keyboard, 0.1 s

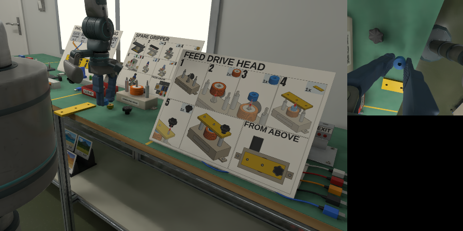R -238 305 858, 0 100 0, -59 0 -81, 26. Base. Camera 364, 2 37 93, 100 -6 0

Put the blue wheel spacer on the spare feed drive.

> d3 r10 w5 x5
